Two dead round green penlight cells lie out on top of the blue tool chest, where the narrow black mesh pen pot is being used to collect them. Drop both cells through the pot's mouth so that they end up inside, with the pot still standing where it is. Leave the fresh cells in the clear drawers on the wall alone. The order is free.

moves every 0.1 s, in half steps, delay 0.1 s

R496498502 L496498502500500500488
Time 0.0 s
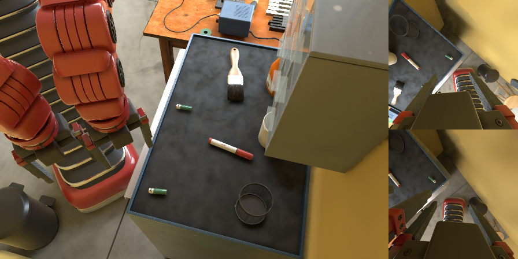C561 R438638309500600500414500449080e392576325 L464638316500600500414500449080e455576364

L511502493497504500500
L529506477491512498500
Re504496498 L542532472487522497500e518528494
Re506496499 L542566477482532493500e518568509
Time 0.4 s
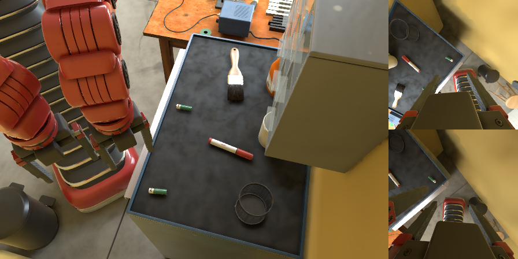C561 R438638309500600500414500449080e392576325 L467639314500600498412499452068e455576364

Re506496499 L531580487482532493500e515582522
L518568497484526495500
L508548503488518496500
L501536506491514498500
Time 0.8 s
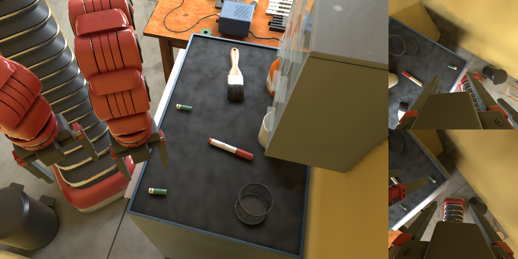C561 R438638309500600500414500449080e392576325 L472651312501599490406498467068e458586366

L499532504491512498500
L499532504493510499500
Re502498497 L496530502494512498500e493550509
L498528503492512497500e478578498
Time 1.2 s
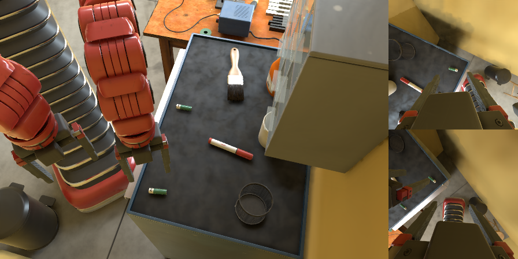C561 R438638309500600500414500449080e392576325 L473656312501599486404497473068e458591370

L497528500491512498500e460600486
L498534509493510499500e446604478
L498540512493510499500e445592476
L498546516496510499500e448576482
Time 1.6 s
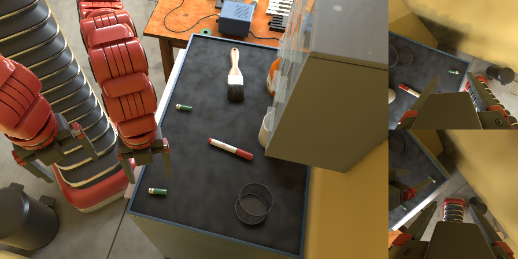C561 R438638309500600500414500449080e392576325 L473661312501598480402497480068e453604369

L496546515496510499500e457562486
L496542515494512498500e462552490
L496554515490518497500e453564491
L492580519485526496500e442586492
